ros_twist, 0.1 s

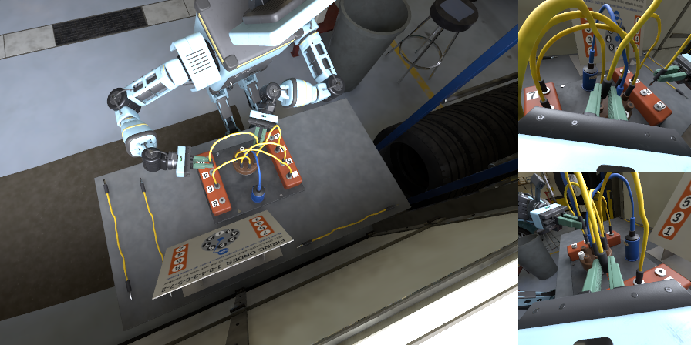R 401 -389 169, 50 84 -21, 86 -50 4, 14. L 439 -187 192, 64 -68 -35, -73 -68 -2, 14. Base. Camera 778 -466 1071, -25 23 -94, 55 83 6

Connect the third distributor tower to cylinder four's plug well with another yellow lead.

right_twist: {linear: {x: 0.003, y: -0.015, z: -0.087}, angular: {x: 0.01, y: 0.11, z: -0.05}}
right_gripper: {position: 0.000}
left_twist: {linear: {x: 0.015, y: -0.021, z: -0.034}, angular: {x: 0.01, y: 0.07, z: 0.03}}
left_gripper: {position: 0.000}
cmd_vel: {linear: {x: 0.000, y: 0.000}, angular: {z: 0.00}}
